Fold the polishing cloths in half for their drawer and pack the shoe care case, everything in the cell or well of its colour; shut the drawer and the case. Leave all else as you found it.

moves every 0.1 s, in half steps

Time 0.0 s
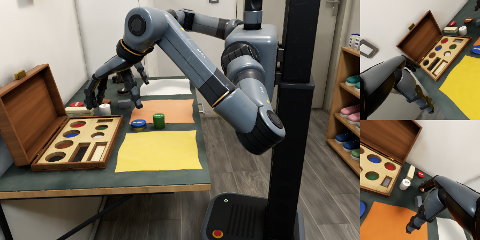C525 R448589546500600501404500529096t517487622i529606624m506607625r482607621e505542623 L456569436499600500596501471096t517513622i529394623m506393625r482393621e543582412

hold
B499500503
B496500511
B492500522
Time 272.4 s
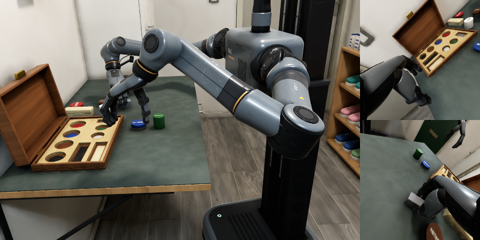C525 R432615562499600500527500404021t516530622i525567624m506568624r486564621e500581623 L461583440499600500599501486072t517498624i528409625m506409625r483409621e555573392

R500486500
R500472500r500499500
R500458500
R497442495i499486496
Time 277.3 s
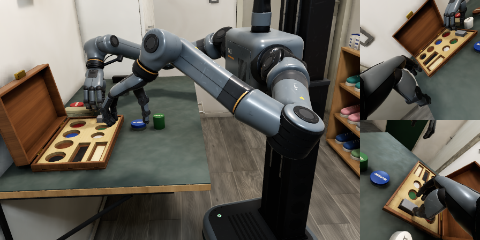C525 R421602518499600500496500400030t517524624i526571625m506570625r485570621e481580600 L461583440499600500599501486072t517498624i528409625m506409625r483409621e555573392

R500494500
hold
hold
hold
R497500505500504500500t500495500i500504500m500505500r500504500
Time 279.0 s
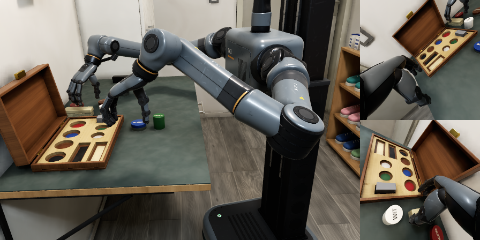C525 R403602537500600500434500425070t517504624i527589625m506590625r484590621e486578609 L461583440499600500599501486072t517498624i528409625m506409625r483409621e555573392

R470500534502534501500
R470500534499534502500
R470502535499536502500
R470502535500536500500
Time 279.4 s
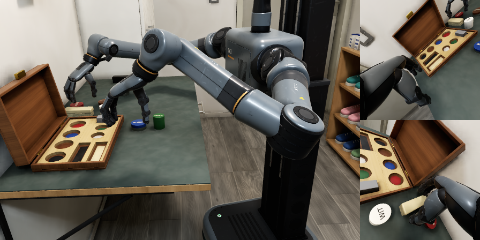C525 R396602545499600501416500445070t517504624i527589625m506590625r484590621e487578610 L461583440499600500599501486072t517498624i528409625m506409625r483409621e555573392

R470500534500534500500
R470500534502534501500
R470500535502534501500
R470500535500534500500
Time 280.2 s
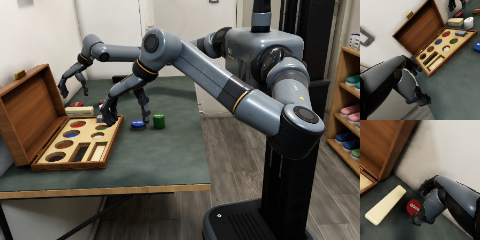C525 R383605560500600501400500494070t517504624i527589625m506590625r484590621e484578606 L461583440499600500599501486072t517498624i528409625m506409625r483409621e555573392

R489552510500510500500
R497552505
R501542502500502500500e505510503
R502528501
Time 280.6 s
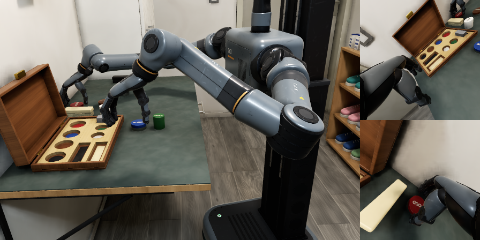C525 R382615562500600501400500499070t517504624i527589625m506590625r484590621e485582606 L461583440499600500599501486072t517498624i528409625m506409625r483409621e555573392

R502518501
R500508500
hold
hold
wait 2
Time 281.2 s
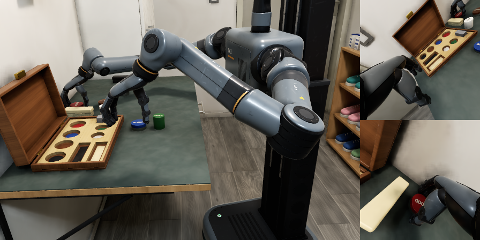C525 R382617562500600501400500500070t517504624i527589625m506590625r484590621e485582606 L461583440499600500599501486072t517498624i528409625m506409625r483409621e555573392

Rt500502500i500499500m500497500r500498500
Rt500508500i499494500m500492500r501492500
Rt500511500i499490500m500489500r501489500
Ri499491500m500495500r500496500
Rt500503500i500496500m500495500r500495500
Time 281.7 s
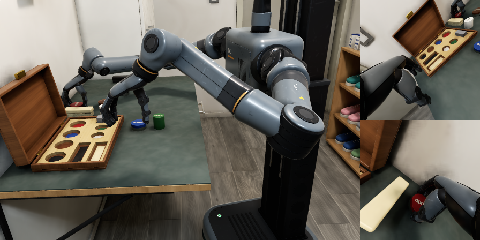C525 R382617562500600501400500500053t517512624i527581625m506581625r484581621e485582606 L461583440499600500599501486072t517498624i528409625m506409625r483409621e555573392

Rt500502500m500498500r500495500
Rt501512499i500494499m500495499
Rt501523496i499488498m500493498
Rt501523496i499488498m500492498
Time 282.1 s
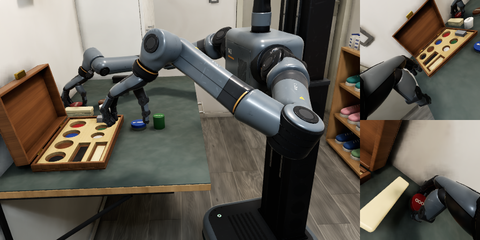C525 R382617562500600501400500500049t517514624i526578625m506581625r485576621e485582606 L461583440499600500599501486072t517498624i528409625m506409625r483409621e555573392

R500490500t501521496i499488498m500490498r500498500
R500476500t501515498i499490499m500491499r500496500
R500460500t501511499i499493499m500492499
R504448499t501509499i500494499m500493499
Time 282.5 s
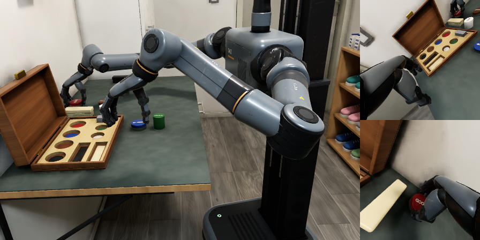C525 R382613562500600501400500500049t516515624i526578625m506581625r485573621e485581606 L461583440499600500599501486072t517498624i528409625m506409625r483409621e555573392

R517442484t501506499i500496499m500494499
R530444465t501505500i500498500m500495500
R546462444t501505499
R556482428t501505500i500499500m500496499
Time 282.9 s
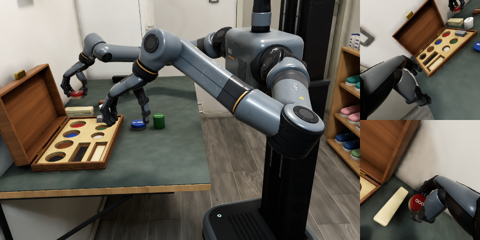C525 R388602555500600501400500500050t517513624i526578625m506580625r485572621e484578606 L461583440499600500599501486072t517498624i528409625m506409625r483409621e555573392

R553498417
R542502412t500505500e486504474
R526502403t500506500
R510500401t500508499i500498500
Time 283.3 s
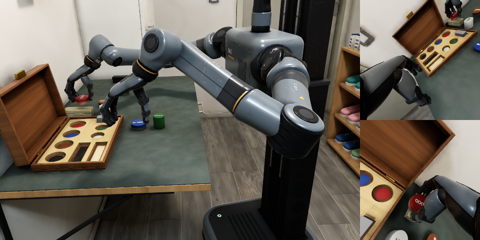C525 R397601535500600501400500500050t517512624i526578624m506580625r485572621e482580600 L461583441499600500599501486072t517498624i528409625m506409625r483409621e555573392

R500502405i500497500
R495504416t500508499
R497512433
R499522448t500507500
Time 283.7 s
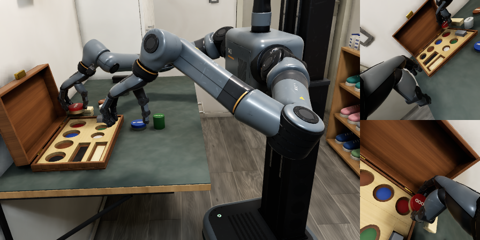C525 R397603517501600501400501500050t517513623i526578625m506580625r485572621e477580586 L461583440499600500599501486072t517498624i528409625m506409625r483409621e555573392

R501530471t500506500i500498500
R500534492
R500528500
R502518501
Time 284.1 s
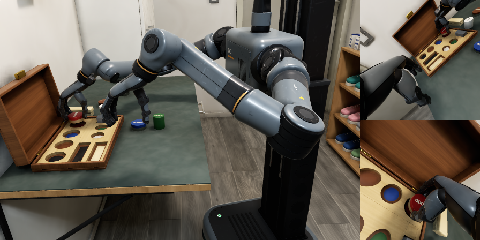C525 R397610513501600501400501500050t517513624i526578625m506580625r485572621e477583583 L461583440499600500599501486072t517498624i528409625m506409625r483409621e555573392

hold
hold
hold
R499500502
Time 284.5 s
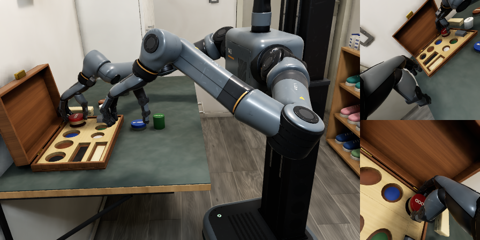C525 R397611513500600501400500500050t517513624i526578625m506580625r485572621e477583584 L461583440499600500599501486072t517498624i528409625m506409625r483409621e555573392

hold
hold
R501502498
R503508497
R503510497
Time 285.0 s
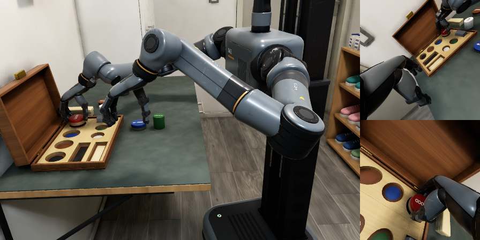C525 R398612513500600501400500500050t517513624i526578625m506580625r485572621e477584583 L461583440499600500599501486072t517498624i528409625m506409625r483409621e555573392

R502510499
R500508500
R500506500
R500504500
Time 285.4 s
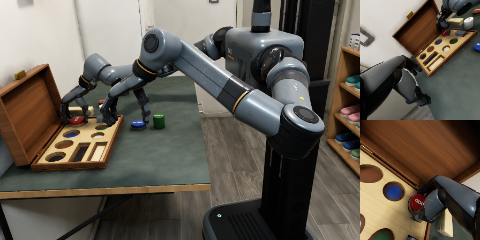C525 R398614512500600501400500500050t517513624i526578625m506580625r485572621e478585583 L461583440499600500599501486072t517498624i528409625m506409625r483409621e555573392

R500504500
hold
hold
Rt499506500
hold
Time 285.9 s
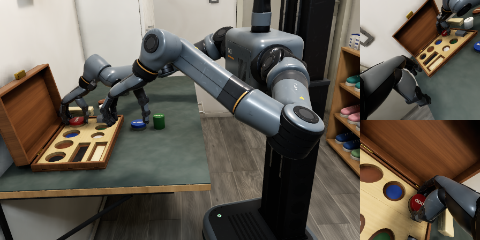C525 R398614512500600501400500500050t517513624i526578625m506580625r485572621e478585583 L461583440499600500599501486072t517498624i528409625m506409625r483409621e555573392

Rt499504500m500497500
R502500501t500502500i500499500m500499500
R504500501t501500500i500501500m500501500r500501500
R504498501t501499500i500502500m500501500r500502500
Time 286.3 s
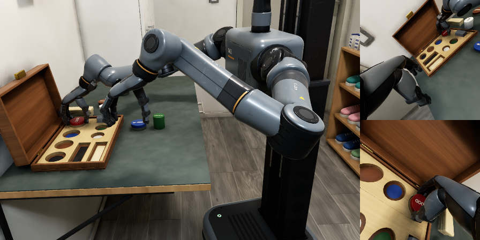C525 R398614512500600501400500500051t516512624i526578625m506581625r485572621e478585584 L461583440499600500599501486072t517498624i528409625m506409625r483409621e555573392

R502494501t501498500i500503500m500502500r500503500
R500490500t500497500i500503500m500503500r500503500
R498484499t500496500i500505500m500504500r500505500e496486501
R498474499r499509500
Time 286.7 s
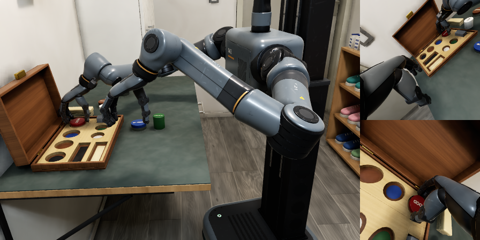C525 R398612512500600501400500500057t517510624i527582625m506584625r485576621e477584584 L461583440499600500599501486072t517498624i528409625m506409625r483409621e555573392

R501466498t500499500r499509500
R502464499
R502466501
R500476500
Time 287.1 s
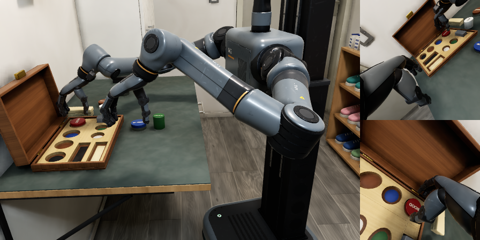C525 R398605512500600501400500500060t517508624i527584625m506585625r484585621e476581583 L461583440499600500599501486072t517498624i528409625m506409625r483409621e555573392

R500484500
hold
R500496500
hold
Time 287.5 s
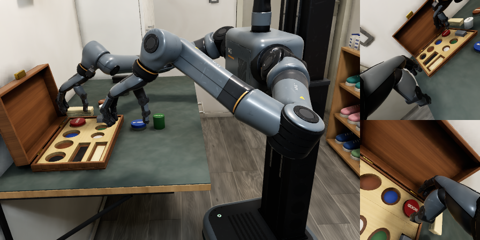C525 R398603512500600501400500500060t517508624i527585625m506585625r484585621e476580583 L461583440499600500599501486072t517498624i528409625m506409625r483409621e555573392

hold
R507498512t500497500i500503500m500503500r500503500
R517496529t500495500i501505500m500505500r500505500
R523496552
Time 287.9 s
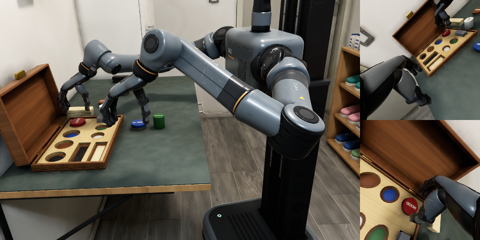C525 R400602515500600501400500500065t517506624i527587625m506588625r484587621e477580586 L461583440499600500599501486072t517498624i528409625m506409625r483409621e555573392

R527498569
R525498585
R520500596e536498582
R515502599
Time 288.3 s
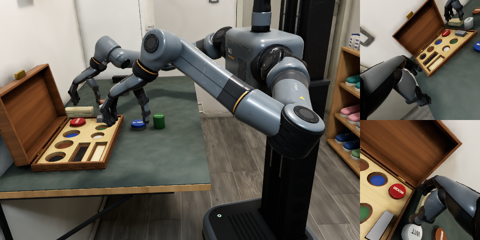C525 R405602533500600501400500500070t517504624i527589625m506590625r484590621e484582603 L461583440499600500599501486072t517498624i528409625m506409625r483409621e555573392

R513502599
R515500599
R517502600
R517510593
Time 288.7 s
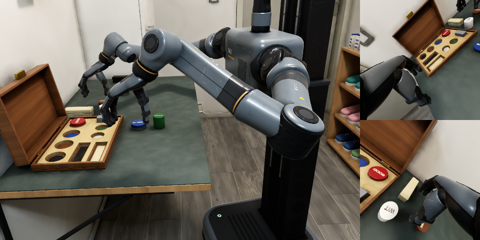C525 R408602555500600501400500500070t517504624i527589625m506590625r484590621e494581618 L461583440499600500599501486072t517498624i528409625m506409625r483409621e555573392

R513520582
R508538554
R505552526e526502519
R502552509e514508508
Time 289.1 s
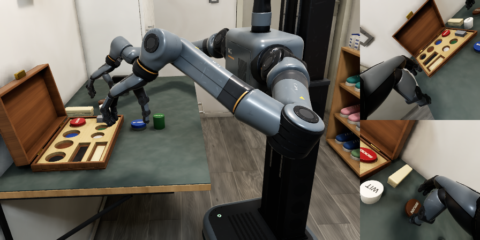C525 R410610568500600501400500499070t517504624i527589625m506590625r484590621e503580627 L461583441499600500599501486072t517498624i528409625m506409625r483409621e555573392

R501540502
R502530501
R500518500
hold
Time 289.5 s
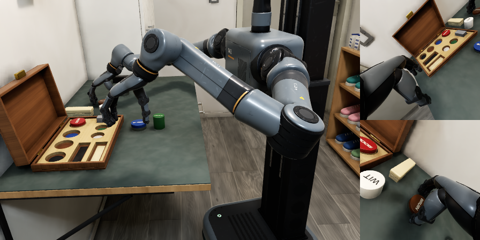C525 R410617568500600501400500500070t517504624i527589625m506590625r484590621e505583627 L461583440499600500599501486072t517498624i528409625m506409625r483409621e555573392

R500502500
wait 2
Rt500501500i500498500m500497500r500498500
Rt500507500i499492500m500492500r501492500
Rt500510500i499489500m500489500r501489500
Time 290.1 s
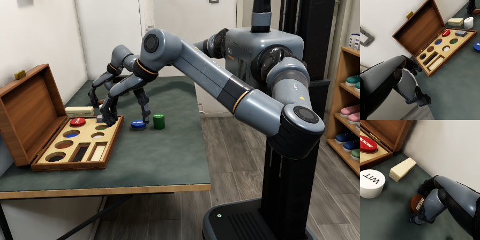C525 R410617568500600501400500500062t517507624i527585625m506585625r484585621e505583627 L461583440499600500599501486072t517498624i528409625m506409625r483409621e555573392

Rt500510500i500495500m500495500r500496500
Rt500502500i500496500m500495500r500496500
Rt500504499i500496499m500497499r501494500
Rt501514498i499490499m500494499
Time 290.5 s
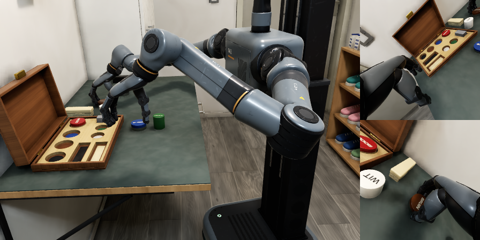C525 R410617568500600501400500500051t517512624i526578624m506580625r485578621e505583627 L461583440499600500599501486072t517498624i528409625m506409625r483409621e555573392

Rt502525496i499486498m500492498
R500498500t501522497i499488499
R500488500t501520497i499487498m500490498r500497500
R500476500t501515498i499490499m500492499r500496500
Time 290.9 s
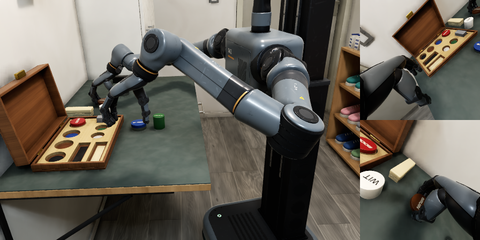C525 R410616568500600501400500500048t516514624i526578625m506580625r485574621e504582627 L461583440499600500599501486072t517498624i528409625m506409625r483409621e555573392

R502462501t502511499i499492499m500493499
R502450499t502507499i500494499m500495499
R500440485t502505500i500496500
R495440465t501504500i500497500m500496500
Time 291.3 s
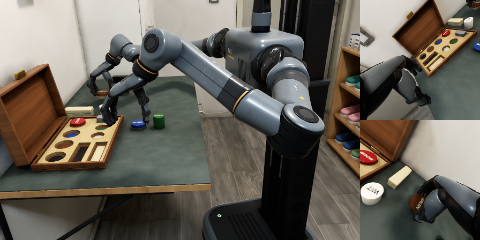C525 R410604566500600501400500500050t517512624i526577625m506579625r485571621e502579626 L461583441499600500599501486072t517498624i528409625m506409625r483409621e555573392

R490458435t500504500i500498500m500497500
R488482412
R486494403t500504500
R486498403
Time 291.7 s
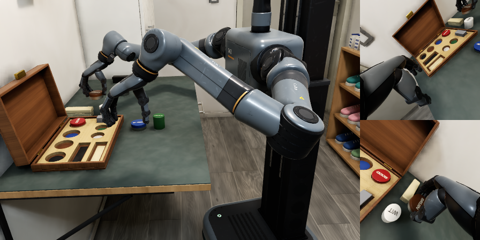C525 R408600547501600501400501500050t517511624i526577625m506579625r485571621e491580615 L461583440499600500599501486072t517498624i528409625m506409625r483409621e555573392

R488498404
R488498404
R486496403t500505500e459494427
R485496401e462490424
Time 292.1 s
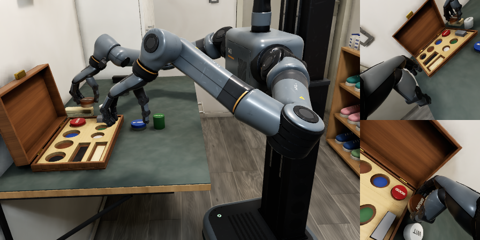C525 R405600526501600501400501500050t517511624i526577625m506579625r485571621e481581599 L461583440499600500599501486072t517498624i528409625m506409625r483409621e555573392

R486498403e467490421
R486500403e474490421
R486500403
R488500404
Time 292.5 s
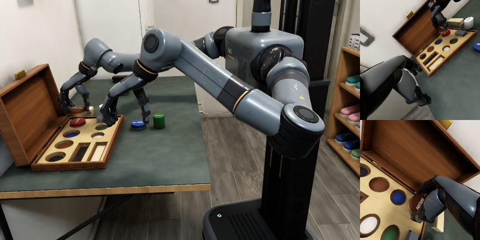C525 R402600504501600501400501500050t517511624i526577625m506579625r485571621e475578580 L461583440499600500599501486072t517498624i528409625m506409625r483409621e555573392

R488498404
R488496406
R487500408
R488508414
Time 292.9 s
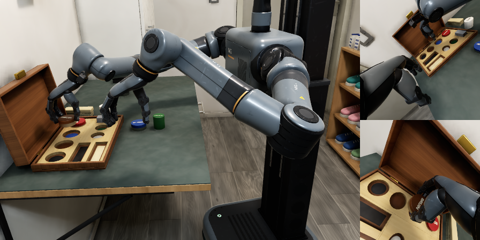C525 R399600483501600502400501500050t517511624i526577625m506579625r485571621e474574559 L461583440499600500599501486072t517498624i528409625m506409625r483409621e555573392

R489520433
R491532454
R496538476499500502500
R500538494
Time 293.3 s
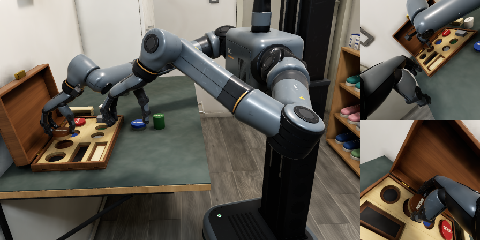C525 R398607474500600502400500500050t517511624i526577625m506579625r485571621e476572547 L461583440499600500599501486072t517498624i528409625m506409625r483409621e555573392

R498530499
R500520500
hold
R500502500
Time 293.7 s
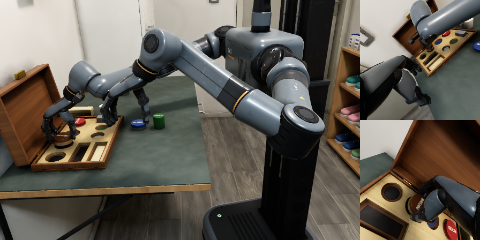C525 R398611474500600502400500500050t517511624i526577625m506579625r485571621e477575547 L461583440499600500599501486072t517498624i528409625m506409625r483409621e555573392

hold
hold
R500502500
R501506498
R501510498
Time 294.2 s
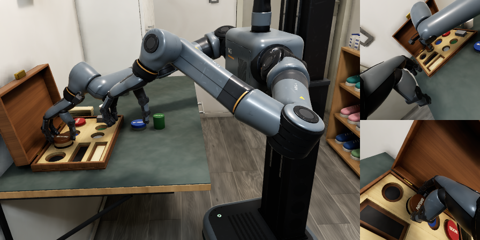C525 R398612474500600501400500499050t517511624i526577625m506579625r485571621e477575547 L461583440499600500599501486072t517498624i528409625m506409625r483409621e555573392

R498510499
R498508499
R500506500
R502504501
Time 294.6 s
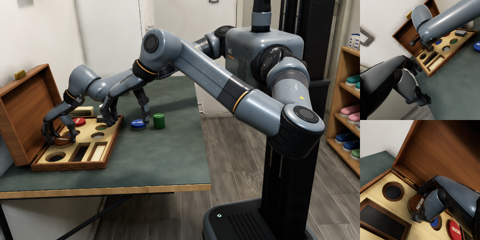C525 R398614474500600502400500500050t517511624i526577625m506579625r485571621e478576546 L461583440499600500599501486072t517498624i528409625m506409625r483409621e555573392

R502502501e497496505
hold
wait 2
R500500500
Rt501503500i500499500m500498500
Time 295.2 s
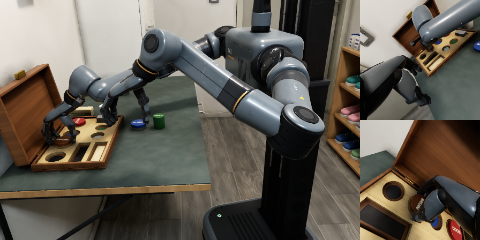C525 R398614474500600502400500500050t517511624i526577625m506579625r485571621e477575547 L461583440499600500599501486072t517498624i528409625m506409625r483409621e555573392

R502500499t500501500m500499500
R504500499t500499500i500501500m500501500r500501500
Rt500499500i500501500m500501500r500502500
R502496501t500498500i500502500m500502500r500503500
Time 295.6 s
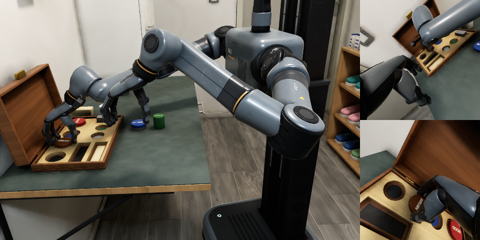C525 R398614473500600502400500500052t517510624i526578625m506580625r485572621e477575547 L461583440499600500599501486072t517498624i528409625m506409625r483409621e555573392

R502490501t500497500i500503500m500503500r500503500
R500484500t500496500i501506500m500506500r499506500
R500474500t500499500r499510500
R502466499r499510500
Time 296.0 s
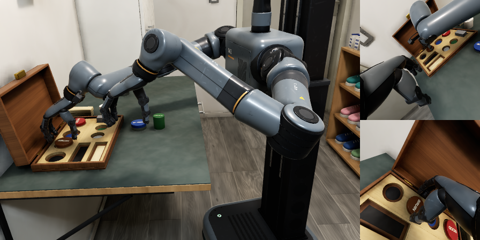C525 R398610473500600502400500500061t517507624i527584625m506585625r484581622e477574547 L461583440499600500599501486072t517498624i528409625m506409625r483409621e555573392

R502464501
R500466500i500501500
R499476502m500500499
R500484500
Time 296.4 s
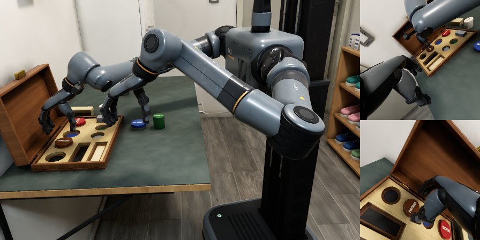C525 R399603473500600502400500500061t517508624i527585625m506586625r484585621e476571547 L461583440499600500599501486072t517498624i528409625m506409625r483409621e555573392

R500490500
hold
hold
hold
R504498516t500496500i500505500m500505500r500505500
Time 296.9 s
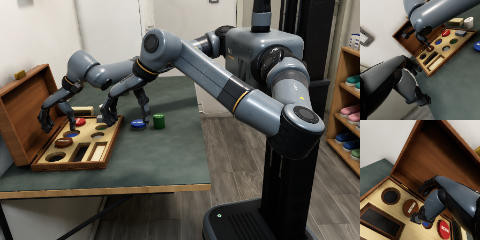C525 R399603473500600502400500500061t517508624i527585625m506586624r484585621e476571547 L461583440499600500599501486072t517498624i528409625m506409625r483409621e555573392

R507496535
R511492559m500504500
R519490577e489520586
R523490593e494520600
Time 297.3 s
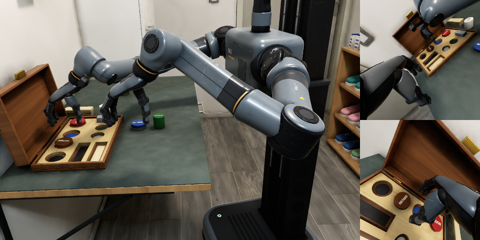C525 R401601485500600501400500500069t517504624i527589625m506590624r484590621e474575561 L461583440499600500599501486072t517498624i528409625m506409625r483409621e555573392

R525494602
R523498608
R521500609
R521498609
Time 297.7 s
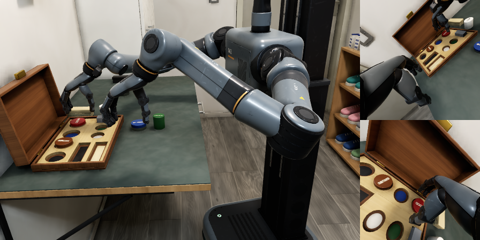C525 R406600508499600501400499500069t517504624i527590625m506590624r484590621e476580584 L461583440499600500599501486072t517498624i528409625m506409625r483409621e555573392

R523498609e533508596
R525500610e538500597
R525502610
R523502609
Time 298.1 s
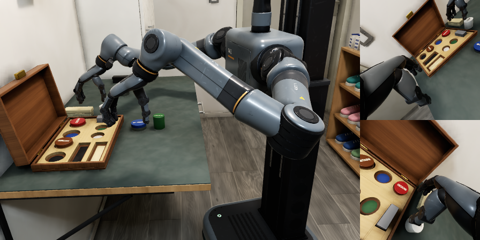C525 R411600533499600501400499500069t517504624i527590625m506590624r484590621e485582605 L461583440499600500599501486072t517498624i528409625m506409625r483409621e555573392

R521502607
R522504605
R520504603
R522504603
